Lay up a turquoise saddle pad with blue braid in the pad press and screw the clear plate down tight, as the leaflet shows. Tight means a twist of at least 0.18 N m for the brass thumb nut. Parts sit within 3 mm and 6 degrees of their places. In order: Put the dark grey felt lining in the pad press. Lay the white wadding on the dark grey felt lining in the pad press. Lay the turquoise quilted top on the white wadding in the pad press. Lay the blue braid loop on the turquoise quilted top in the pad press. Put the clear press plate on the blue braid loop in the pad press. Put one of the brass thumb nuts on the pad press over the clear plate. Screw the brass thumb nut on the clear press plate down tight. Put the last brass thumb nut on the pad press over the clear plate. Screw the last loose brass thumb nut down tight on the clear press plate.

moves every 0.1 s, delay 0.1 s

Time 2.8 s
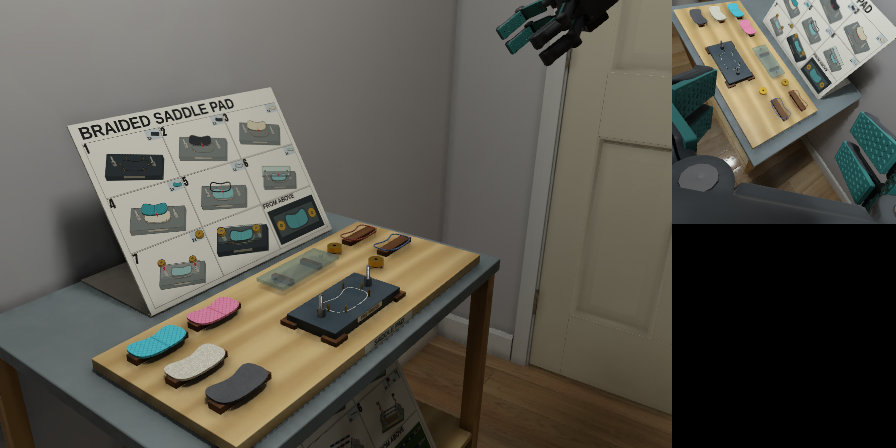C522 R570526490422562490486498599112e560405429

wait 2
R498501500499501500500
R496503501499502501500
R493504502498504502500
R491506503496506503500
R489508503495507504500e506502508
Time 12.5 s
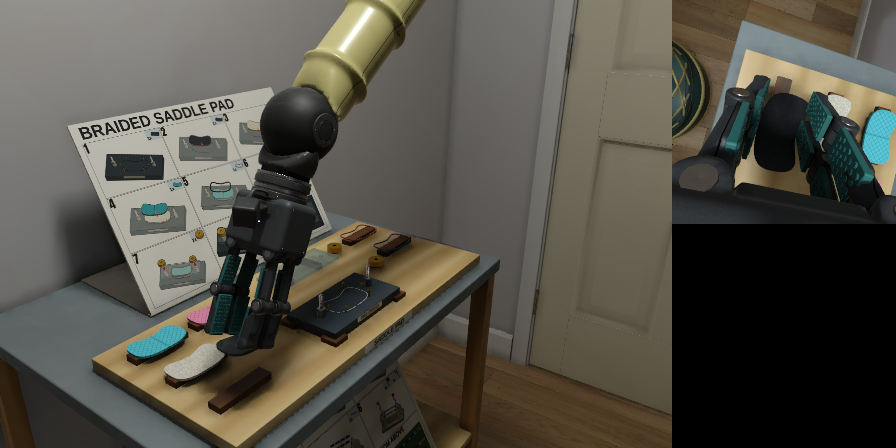C522 R474589397472589464420499561037e558466481

R531500544
R531500544
R531501544
R530500544
R528501541
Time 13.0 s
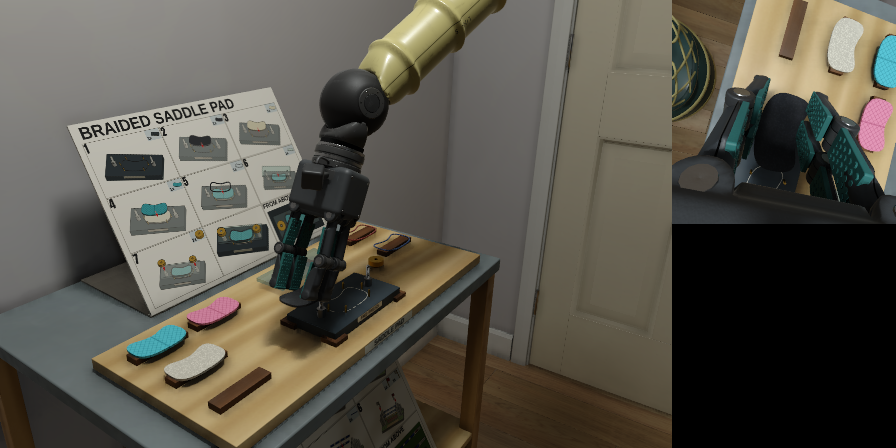C522 R490589420472589463420500560037e591475493

R525500536
R520501529
R515500522
R508501512
hold
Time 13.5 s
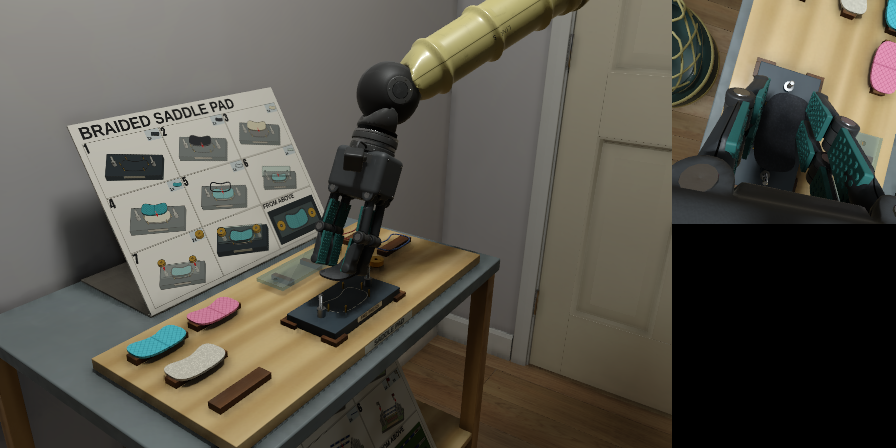C522 R501589436472589463420500560037e617486496

hold
hold
R500505499
R500511499
R499516499
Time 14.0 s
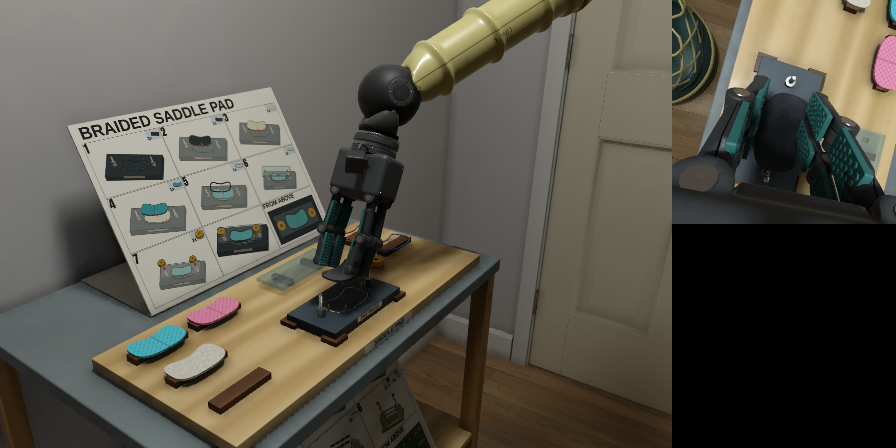C522 R501591436472589463420500560037e618486497

R498517499
R499517499
R499515499
R500512499
R500508500
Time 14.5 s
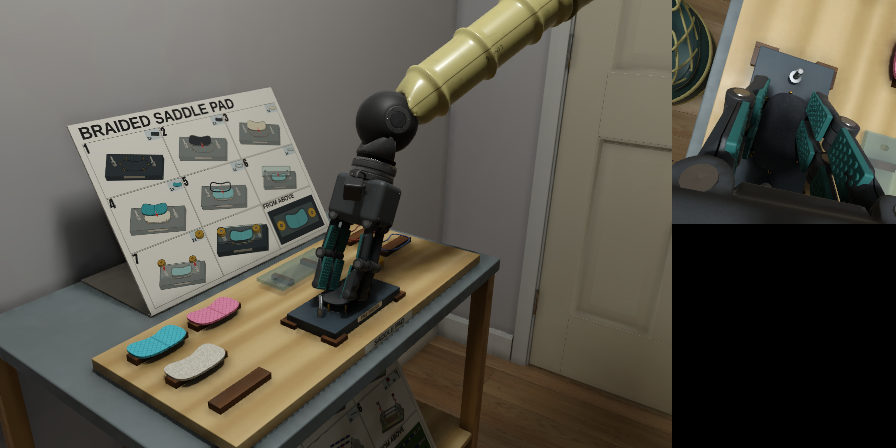C522 R501599436472589463420500560037e612487497

hold
hold
R500501499500500500523
hold
hold
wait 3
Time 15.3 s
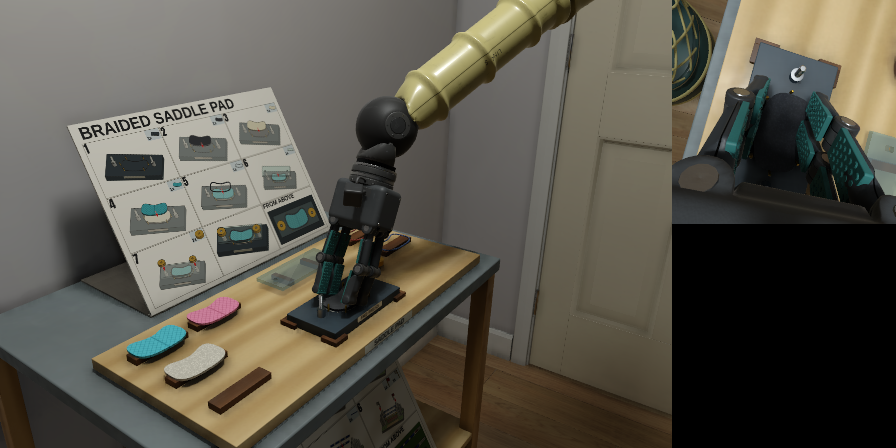C522 R501601436472589463420500560037e611487497

hold
hold
R500497500
R500487500
R498476498
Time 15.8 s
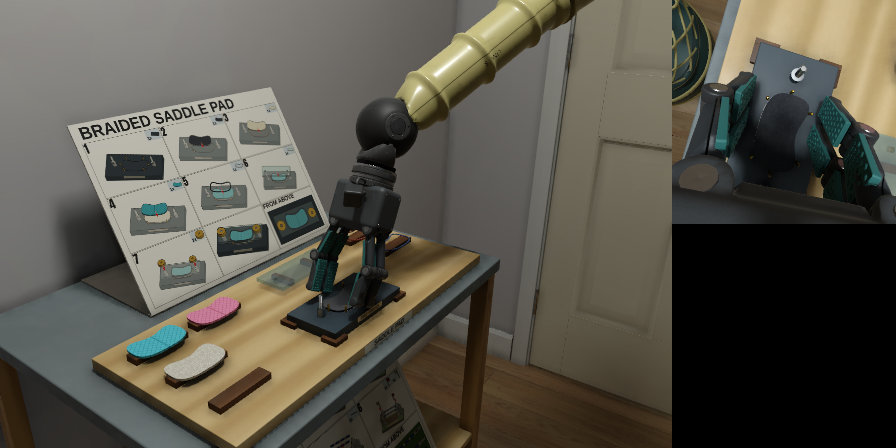C522 R501601436472589463420500560060e611487497

R489471491
R479473483
R468484475
R462495470
R461500469
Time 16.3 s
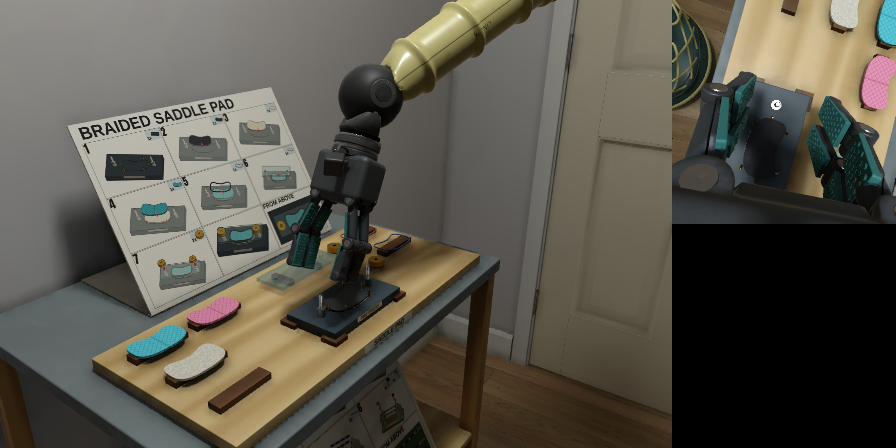C522 R495589432472589463420500561060e604480496

R460500469
R460500468
R460500468
R460500469
R461501470
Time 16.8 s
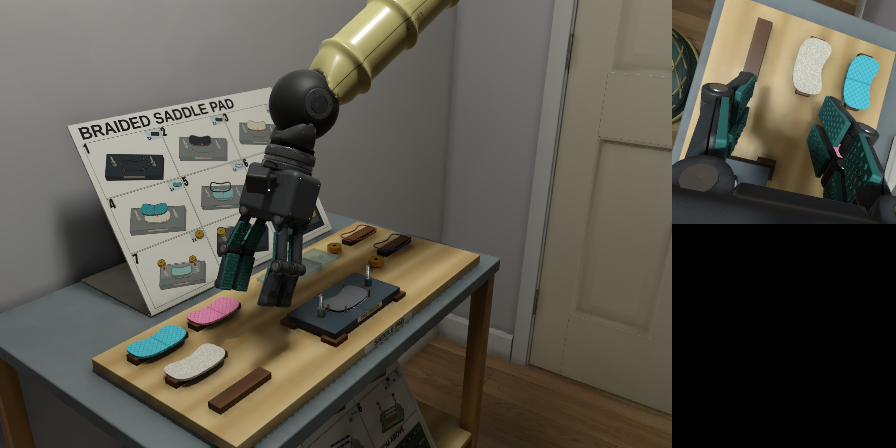C522 R472589413473589464420501560060e572472488

R465504473
R471508477
R482513486
R493516495
R499512500
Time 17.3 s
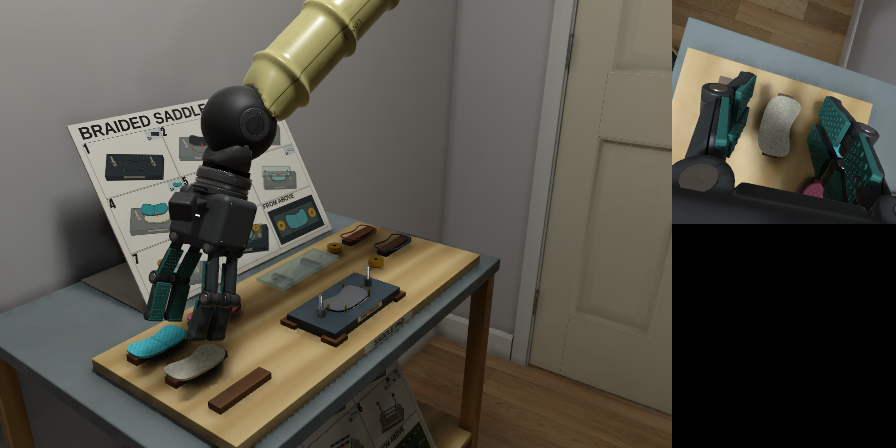C522 R455592401473589464420501560060e550471479

hold
hold
hold
R500508500501501500500
R501516501e490501495
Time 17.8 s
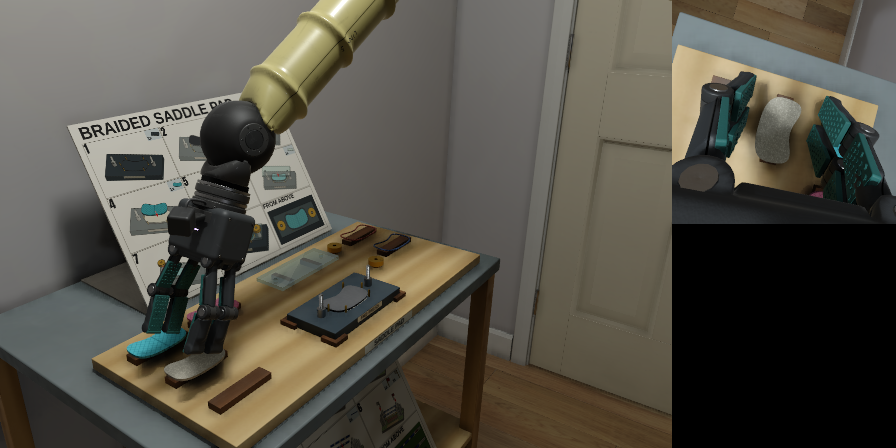C522 R455595401472589463420500560060e548473479

R501518500e490504496
R500514500e493505498
R500508500e496503499
Re499501500
hold
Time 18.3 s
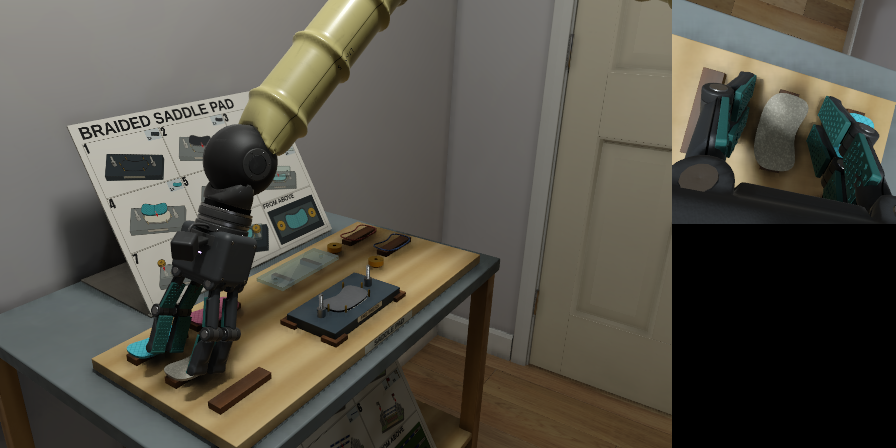C522 R455602401472589464421500561060e544475477

hold
R500500500500500500473
hold
hold
hold
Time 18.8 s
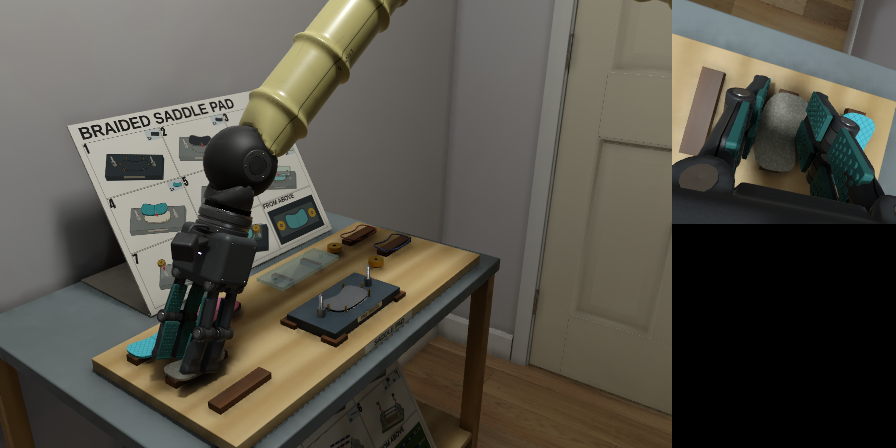C522 R455603401472589464421500561037e544475478

R500493499
R500481499
R504472503
R512467508
R522473516
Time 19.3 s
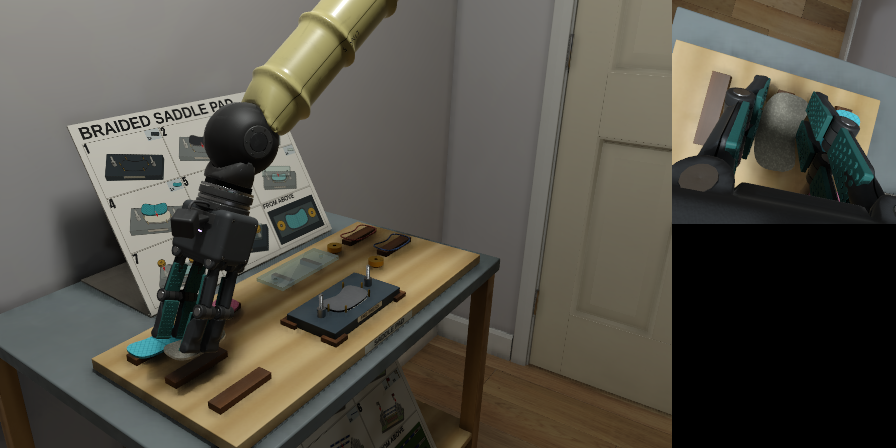C522 R455596401472589465421500561037e548472479

R531486524
R538497529e548502519
R540500530e550506518
R540500530
R540500530
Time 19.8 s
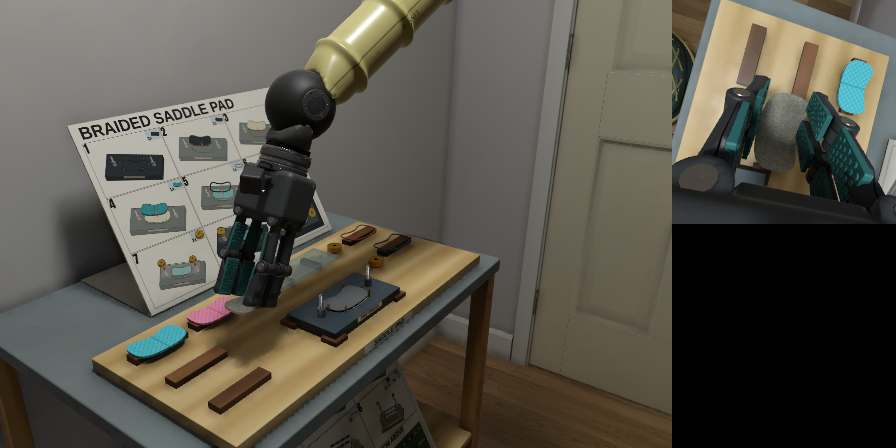C522 R474588415472589464421499561037e572470488

R540500530
R540501530
R537501528
R533501525
R526505519501500499500
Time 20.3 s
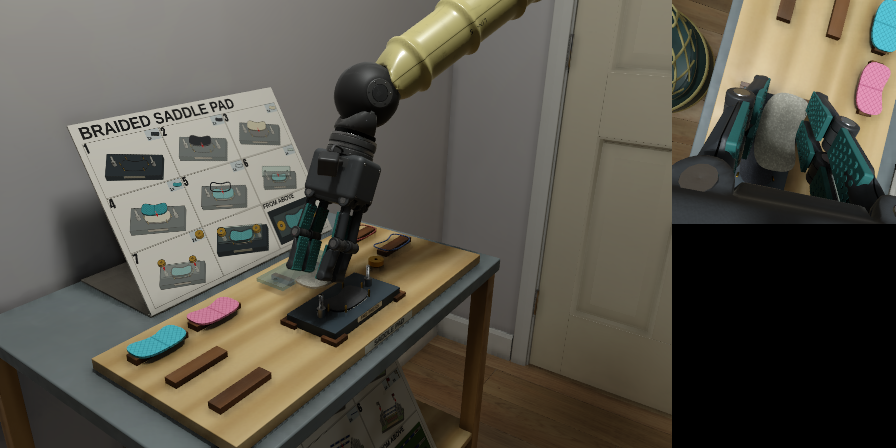C522 R493588430471589464421499561037e604479496

R517509513
R508510507
hold
hold
hold
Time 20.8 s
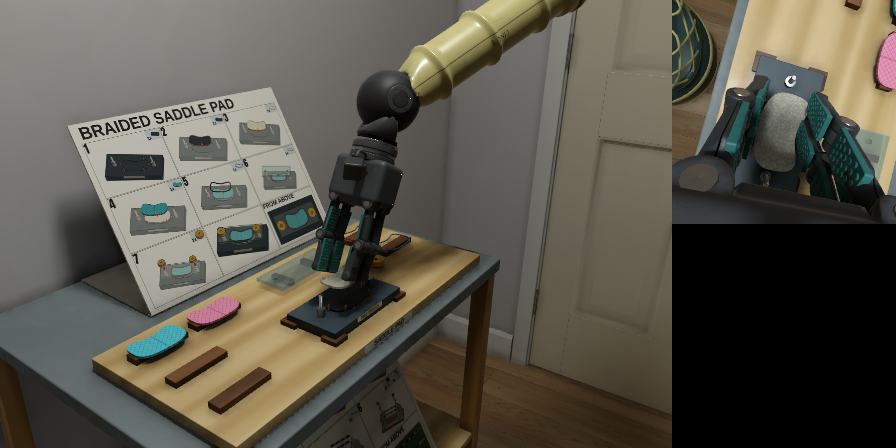C522 R501592436472589464421500561037e615485497

hold
R500500500
R500503500
R500509499
R500513499
R500515499
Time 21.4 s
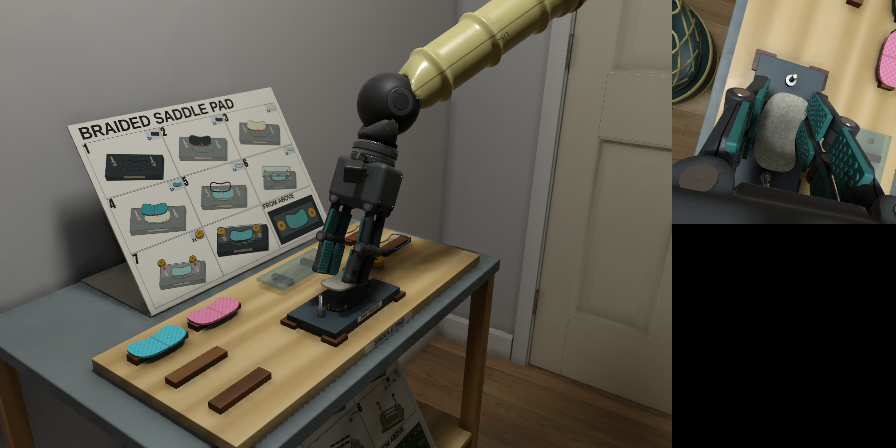C522 R501594436472589464421500561037e614485497

R500514499
R500511500
R500507500
hold
hold
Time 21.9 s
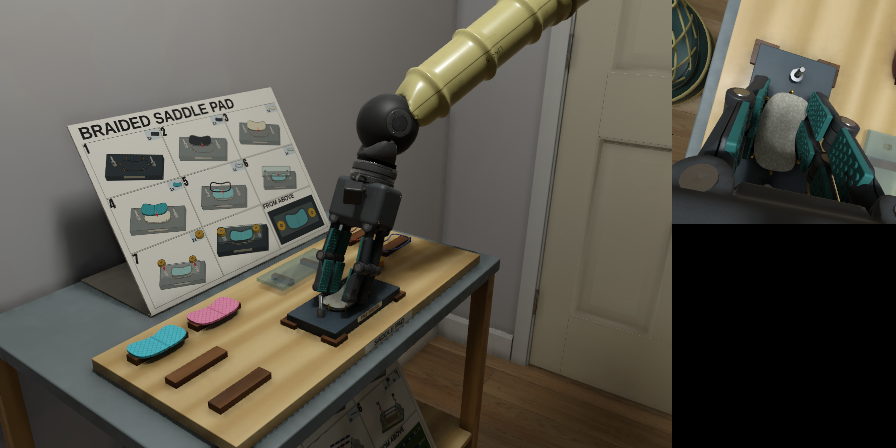C522 R501600436472589464421500561037e611486497

hold
R500500499500500500523
hold
hold
hold
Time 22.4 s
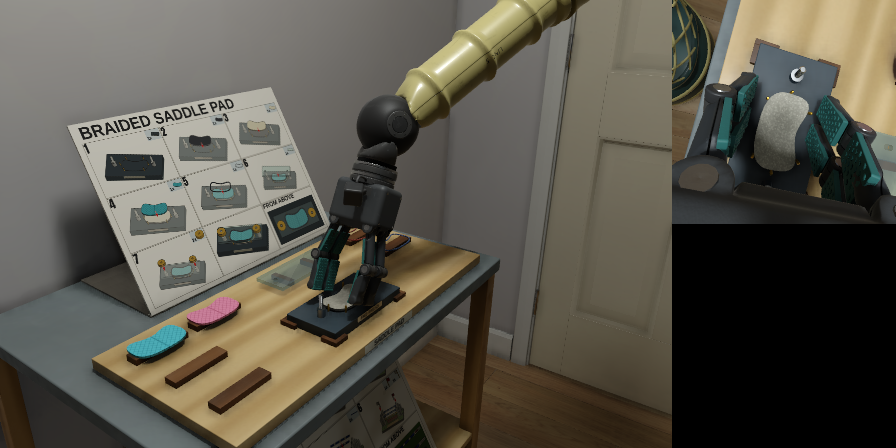C522 R501600436472589464421500561060e611486497

R500497500
R499486500
R496475498
R484472492
R469477486
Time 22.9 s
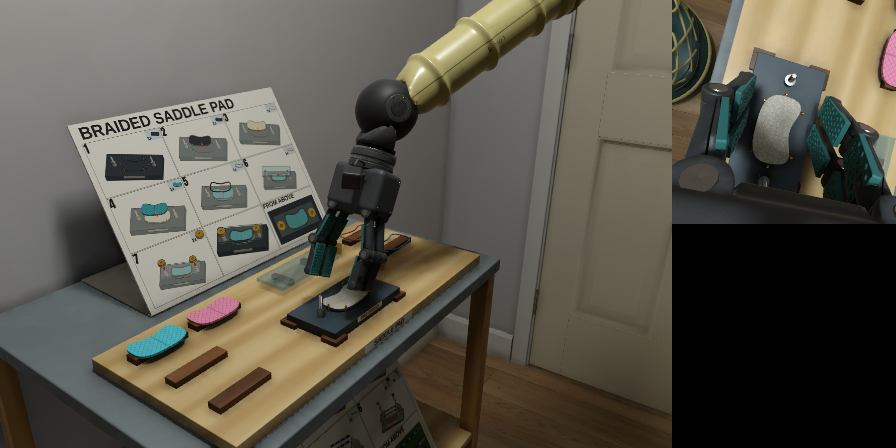C522 R500595436472589464421500561060e613485497

R456488482500500500500
R451496480
R451500479
R450500480499500501500
R449500480
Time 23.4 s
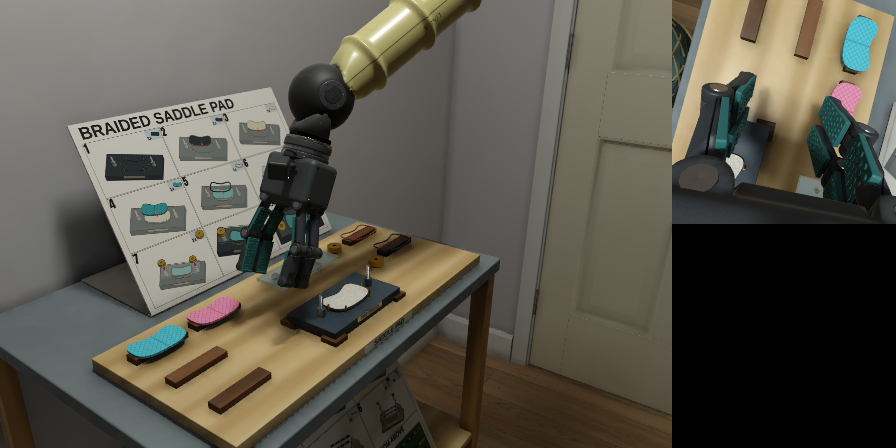C522 R476589426472589465421500561060e586475493

R449500480
R450500480
R451500480499500501500e453501483
R455502481
R461507485
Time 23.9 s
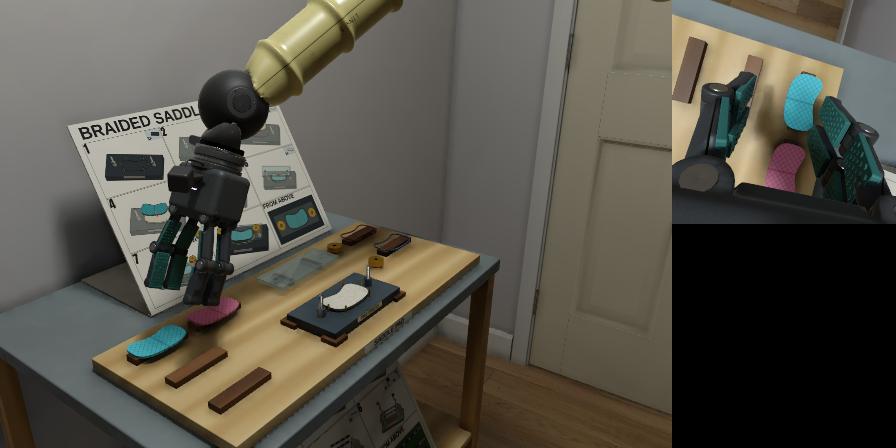C522 R452589416472589463421501561060e558474484

R475513491
R489518497
R497512500
R500504500500500501500
hold
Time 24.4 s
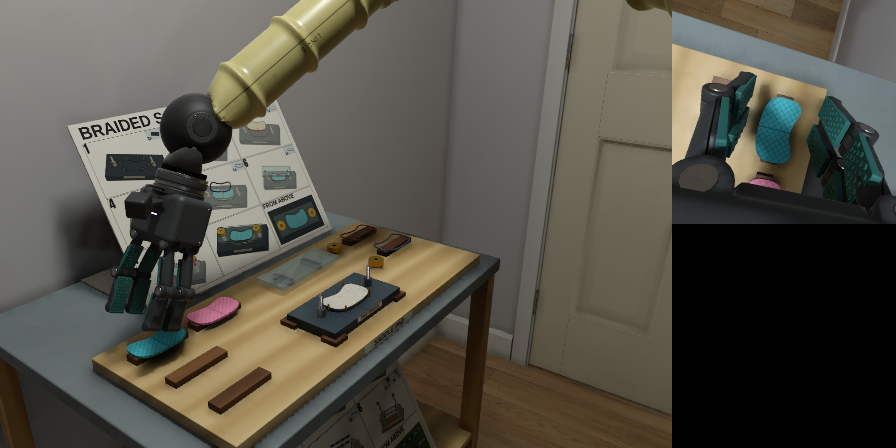C522 R440595412472589463421500561060e545479480

hold
R501508501
R501517502
R501519501
R500515500
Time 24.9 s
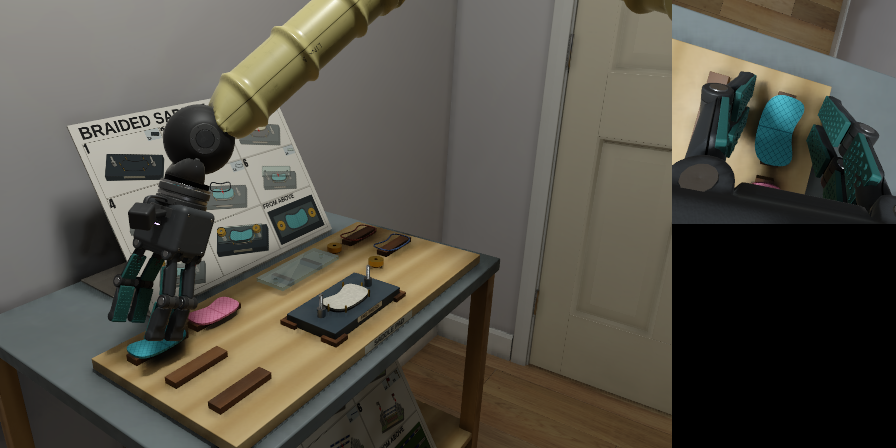C522 R440600413472588463421500561060e545481480

R500508500
hold
hold
hold
R500500499500500500473
hold
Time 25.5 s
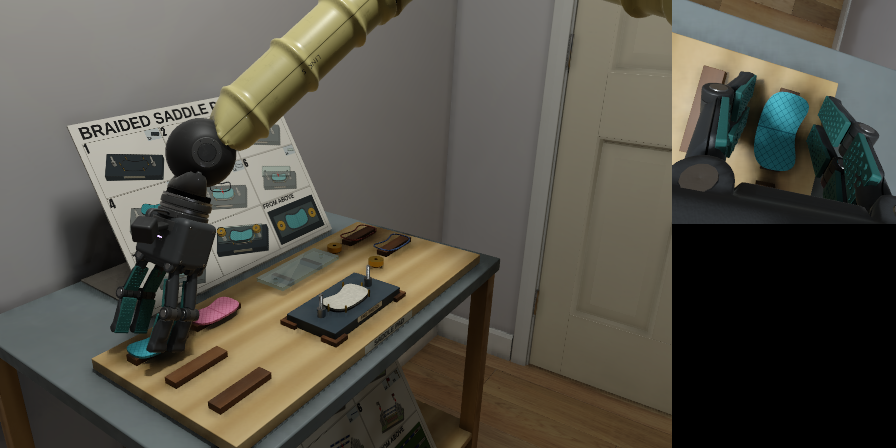C522 R440603413472588463421500561060e544483480

hold
hold
R500492500
R500479500
R507469502
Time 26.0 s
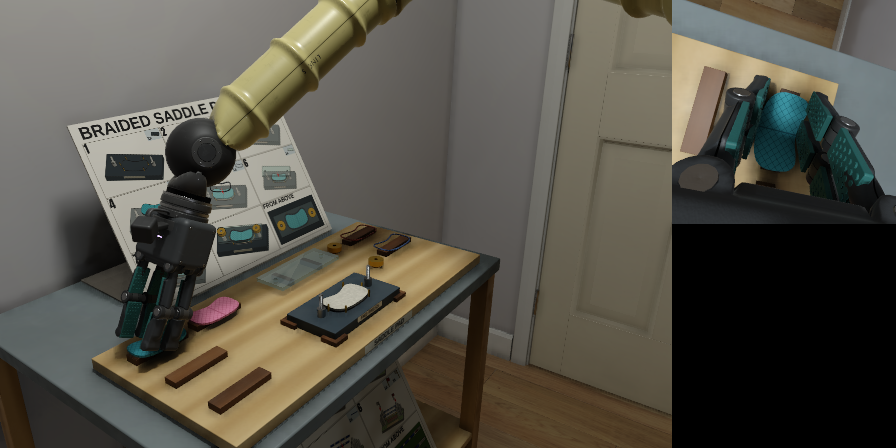C522 R440602413472588463421500561037e544483480

R518467506e526478507
R531474512
R543487517
R549498519
R551501520
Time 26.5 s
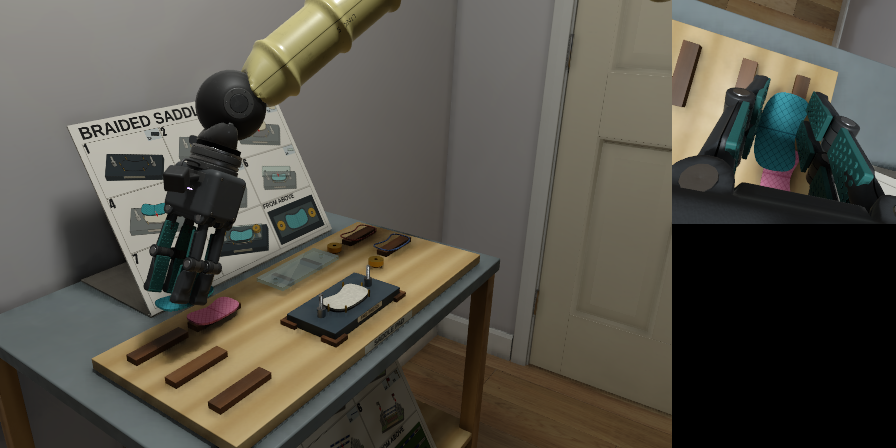C522 R453588417471588463421499561037e560474485

R551501519
R551501519
R551500519
R551500520
R548501519e560512508
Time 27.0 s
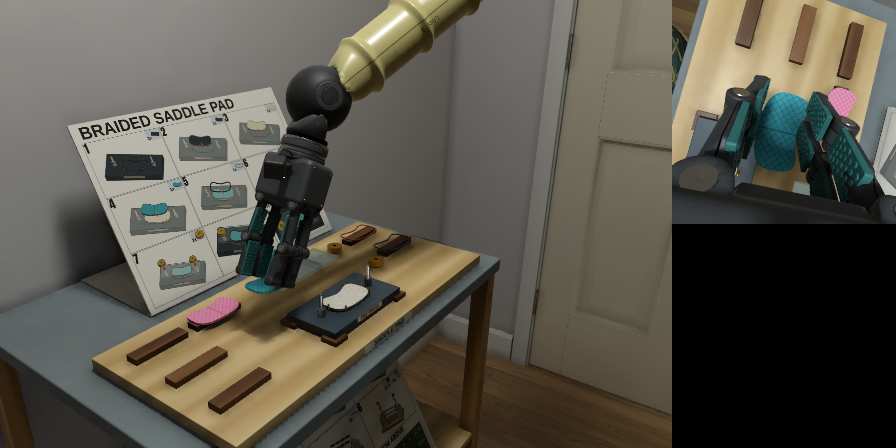C522 R477588427471588463421499561037e590477494

R545502517501500499500
R535504513
R523510508
R512511504
R504506502
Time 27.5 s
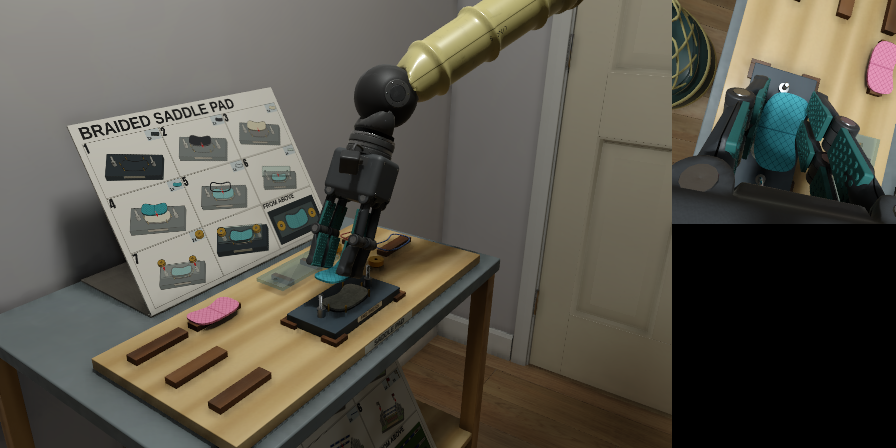C522 R499590435471588463421499561037e616485497

R501501500
hold
hold
hold
R500505500
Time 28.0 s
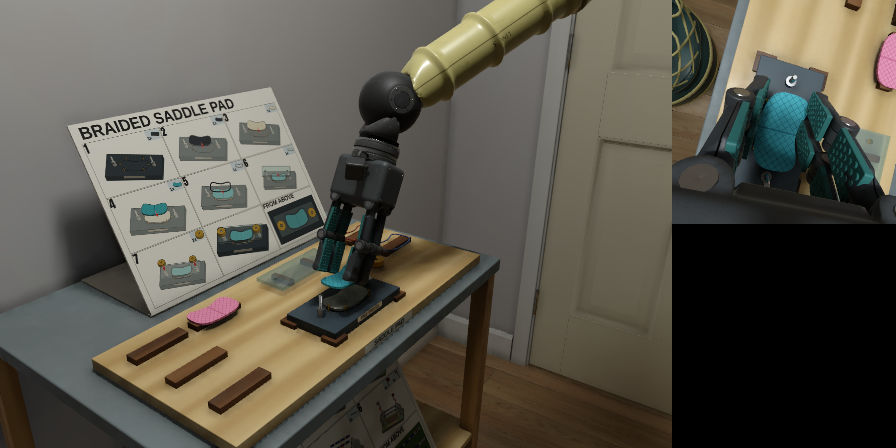C522 R501592436471589463421500561037e616486497

R500510499
R500514499
R500514500
R500511500
R500508499
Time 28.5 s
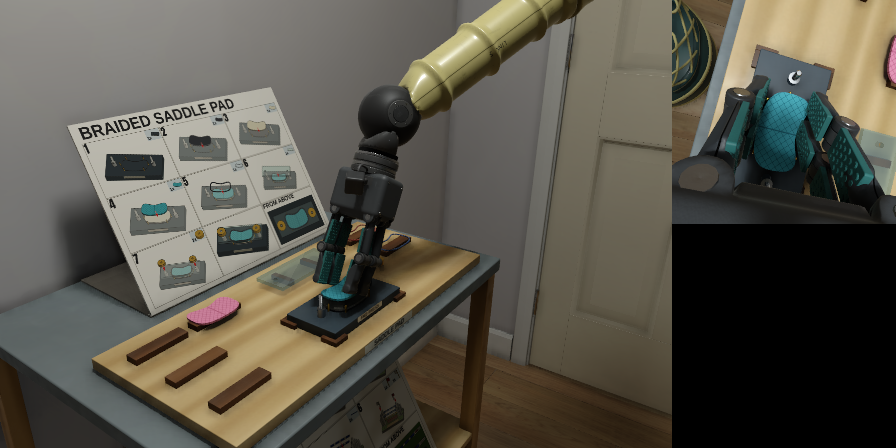C522 R501597436472589463421500561037e614486497

hold
hold
R500500500
hold
R499500500500500500523
hold
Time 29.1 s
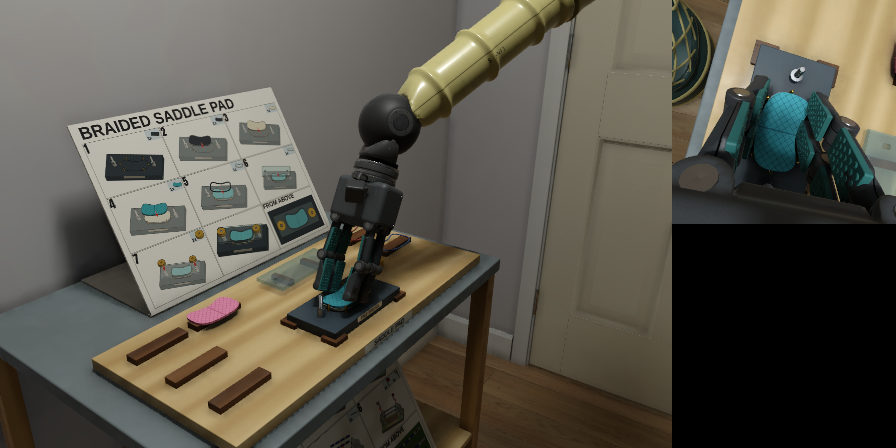C522 R501600436471589463421500561037e612487497

hold
hold
R501497499
R501487499
R501477502
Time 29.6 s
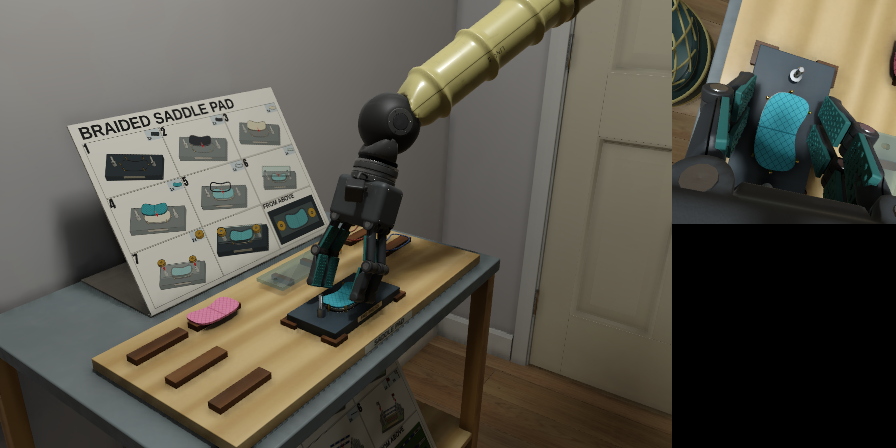C522 R501599436472589463421500561060e613487497

R505474513
R511478526
R516487537
R518496544
R518500546
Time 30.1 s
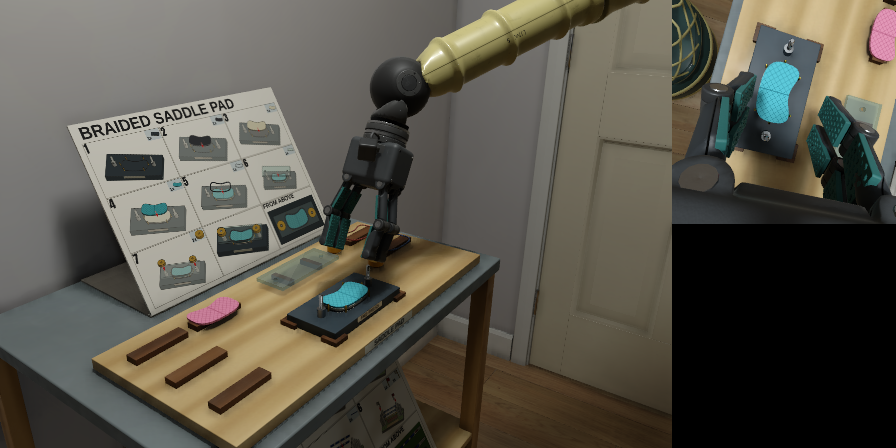C522 R506588449471588463421499561060e629492496

R519501547501500499500
R519500546
R519500546
R518500545
R518501545
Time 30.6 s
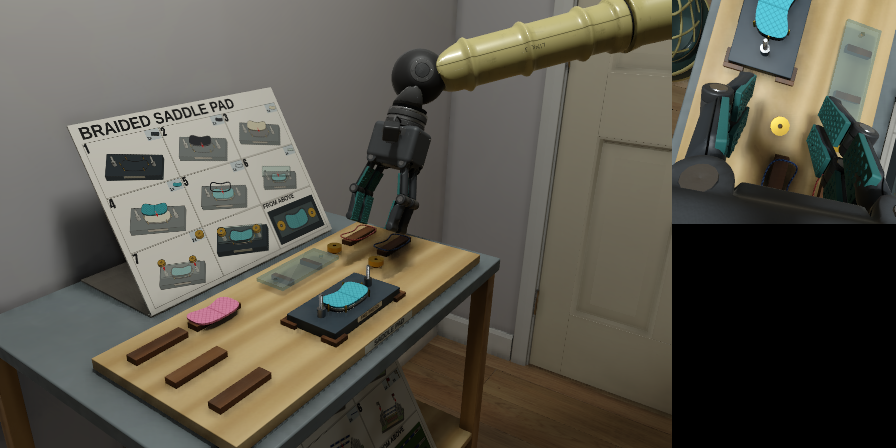C522 R516589473471588463421500561060e648508493

R516504539
R513509533501500499500
R508514520
R503517508
R500511501
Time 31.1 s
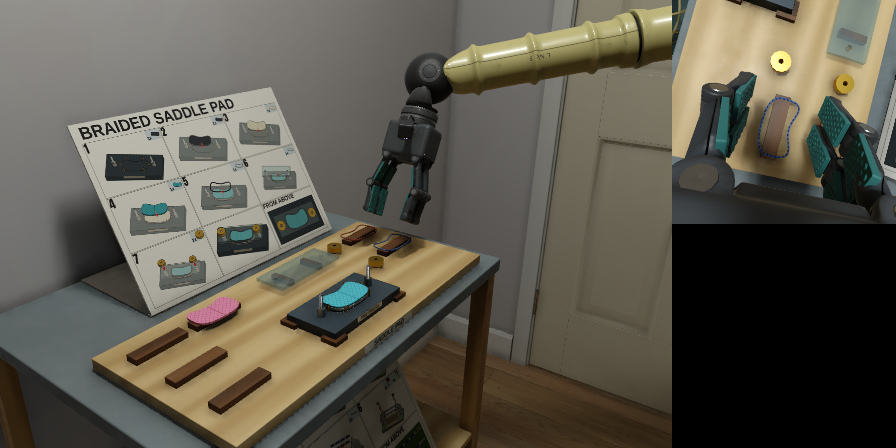C522 R523593490472589463421500561060e654516490

hold
hold
hold
hold
hold
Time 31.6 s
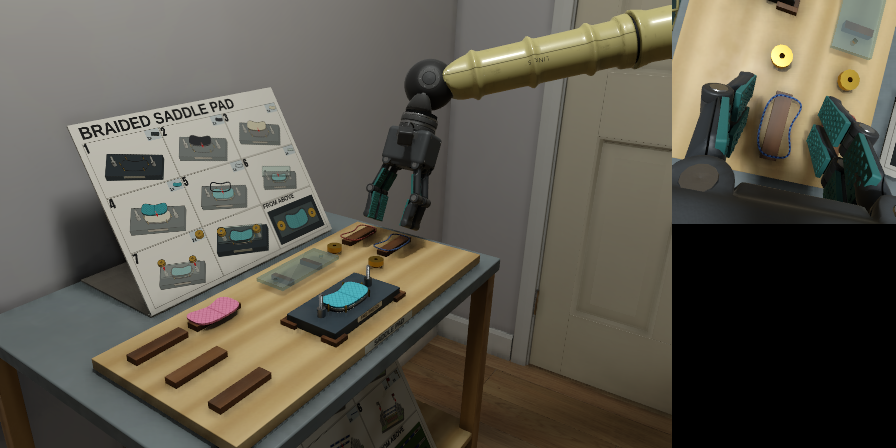C522 R523595490472589464421500561060e653514491

hold
R500500499
R500500499
hold
hold
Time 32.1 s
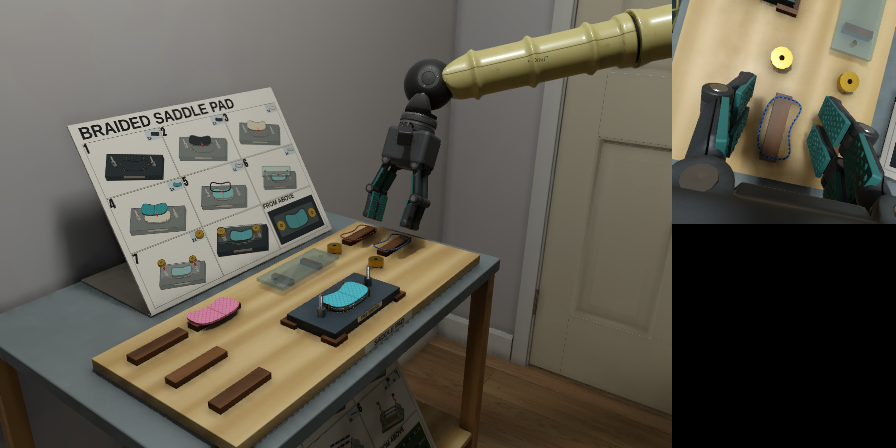C522 R523595490472589464421500561060e653515491

R499509499
R498517498
R498518498
R499513499
R500508499
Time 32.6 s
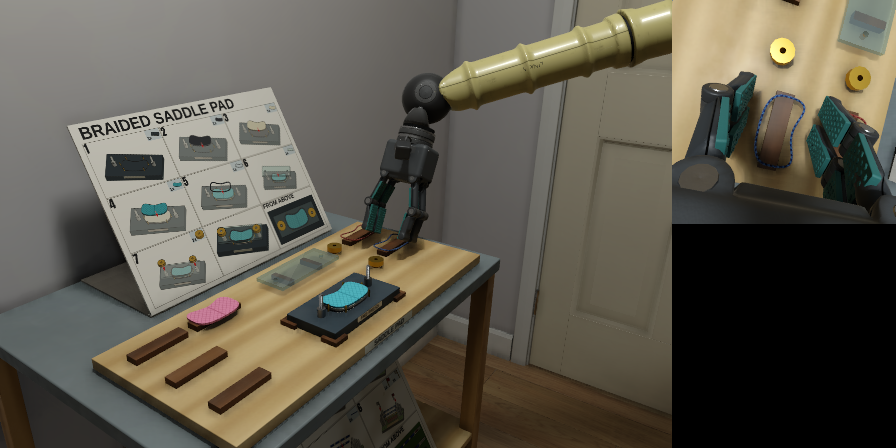C522 R522602490472589464421500561060e651512492

hold
hold
hold
hold
R500499499500500500472
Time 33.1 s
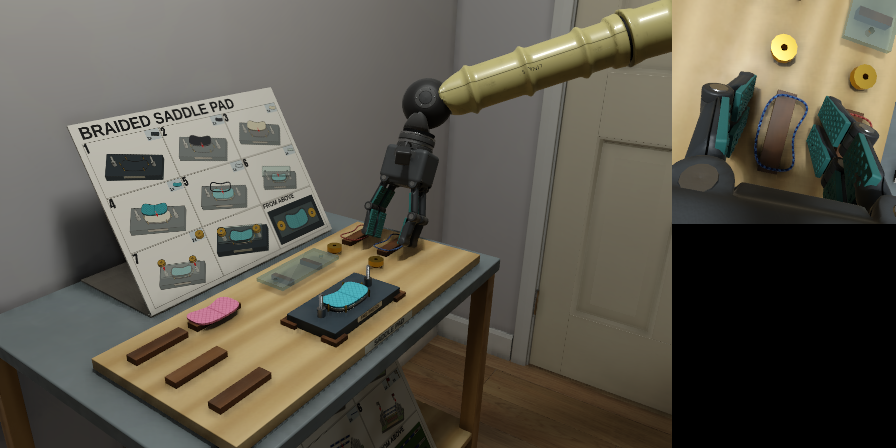C522 R522603490472589464421500561060e650511492

R500499499
hold
hold
R500497499
R500487499
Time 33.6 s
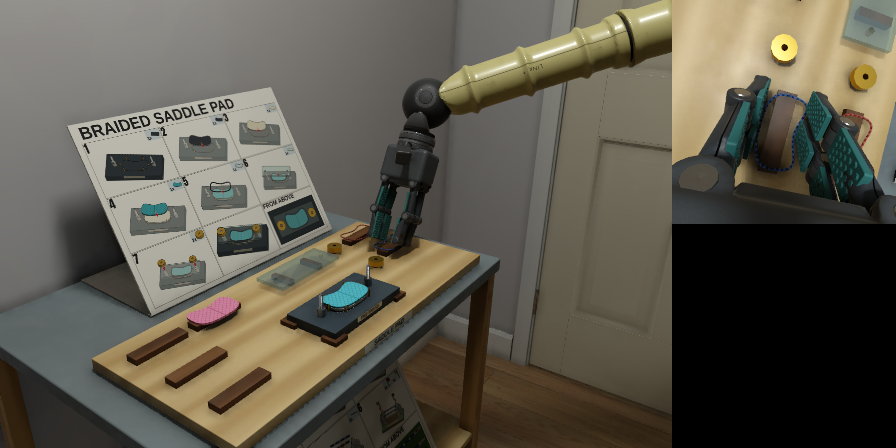C522 R522603490472589464421500561036e650511492

R499476498
R497468491
R493467481
R487479468
R482492458
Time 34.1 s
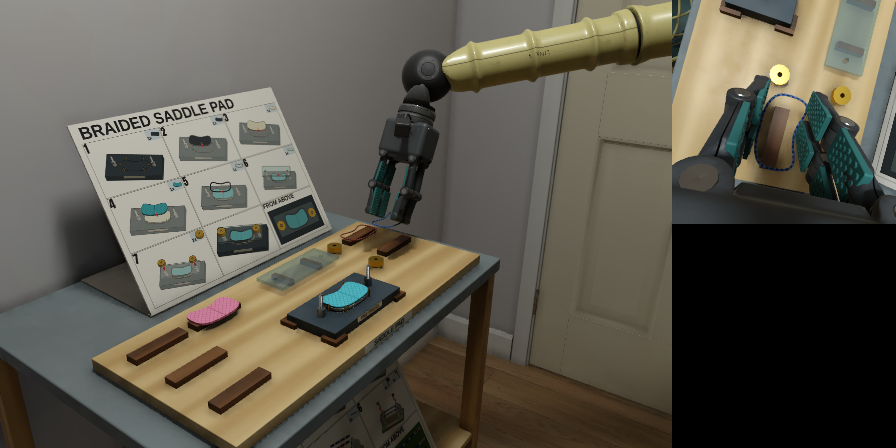C522 R521591486472589464421500561036e653514491

R480498452
R480499451
R481500452
R481500452
R481500453
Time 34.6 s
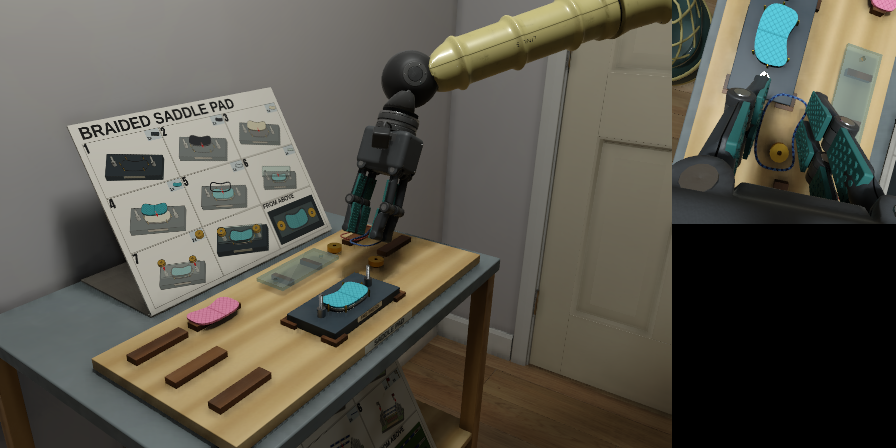C522 R511589462472589464421500561036e640500495

R482501454
R484502459
R486502465
R490506474
R494510484
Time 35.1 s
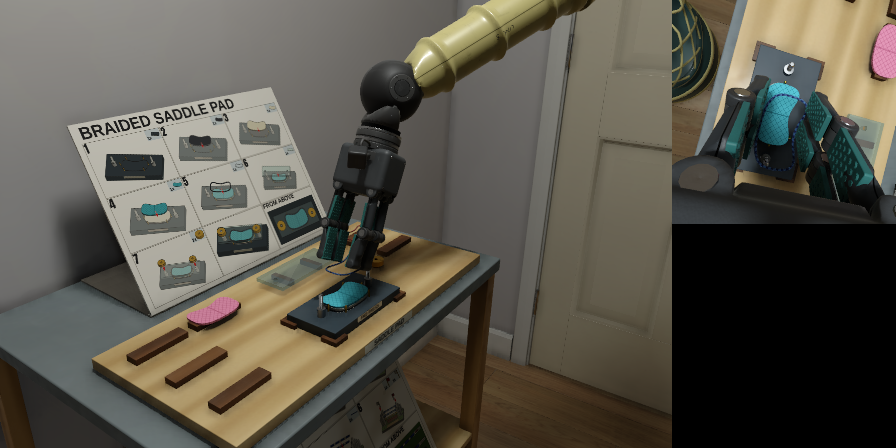C522 R502589438473589464421500561036e620486496

R497508493
hold
hold
hold
R500504499
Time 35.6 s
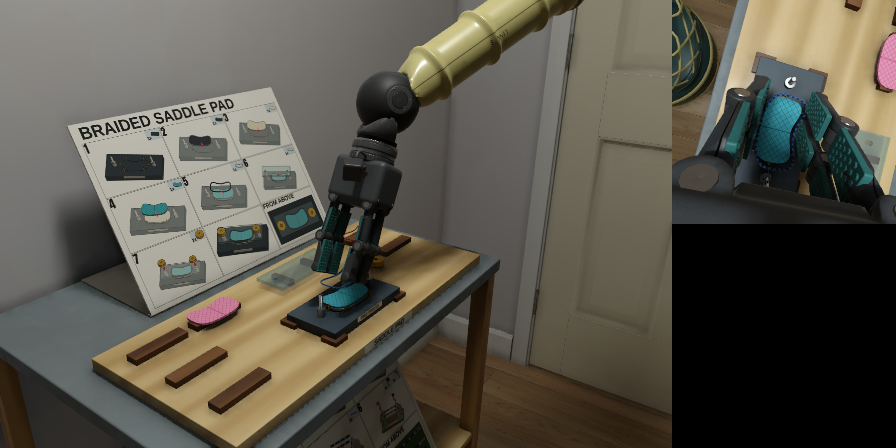C522 R501592436472589464421500561036e615484496

R500510500
R500513500
R500512500
R500510499
R500506500
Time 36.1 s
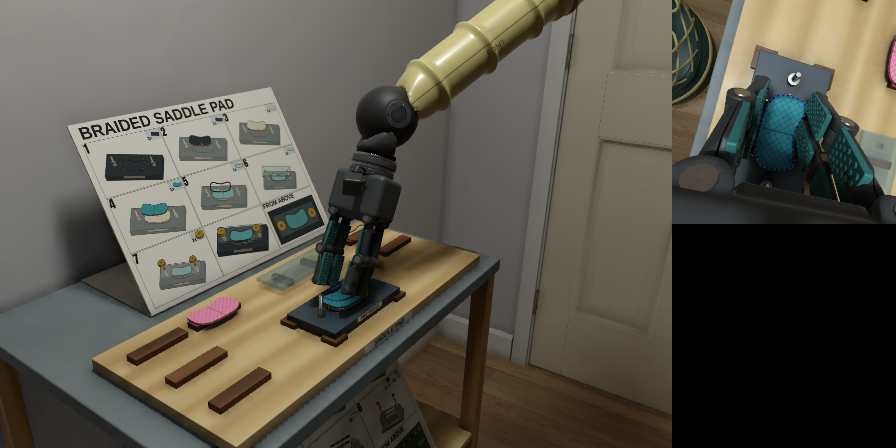C522 R501598436472589464421500561036e612485497

R500503500
hold
hold
R500500499500500500533
hold
hold
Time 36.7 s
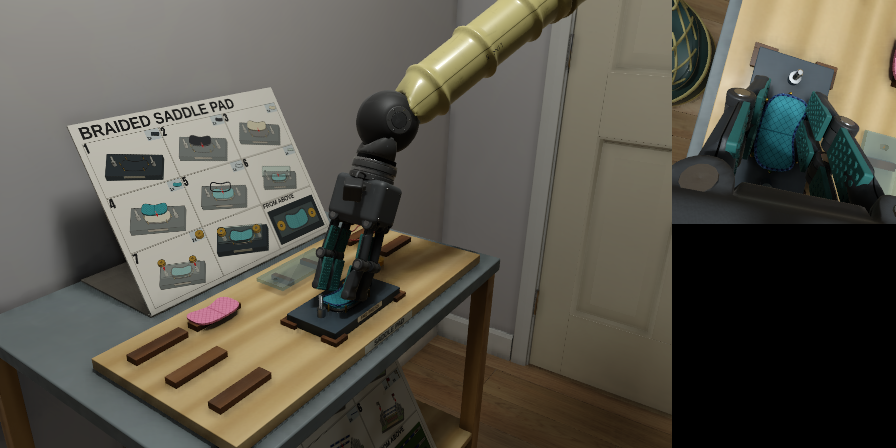C522 R501599436472589464421500561039e611485497

hold
R499497500
R498486501
R496476506
R488478519
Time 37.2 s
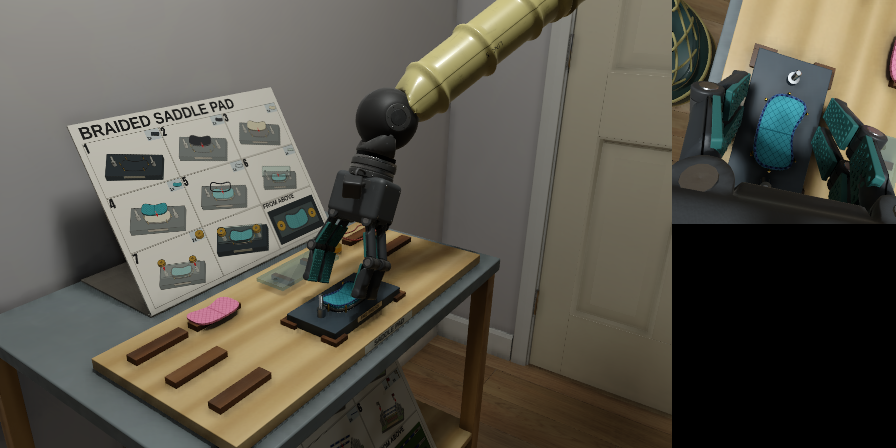C522 R500597436472589464421500561070e612485497

R478487533
R472494543
R471499545
R473502541
R477505535
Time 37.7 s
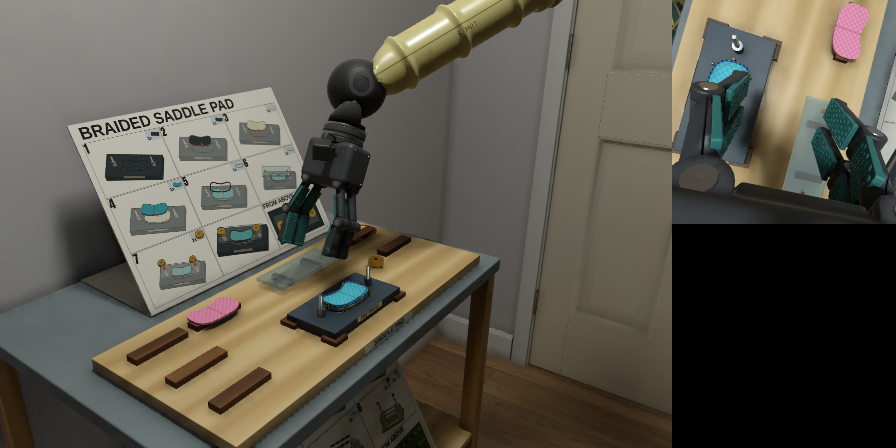C522 R489590454472589464421500561070e610485497

R484512523
R493517510
R499513502
R500504500
hold
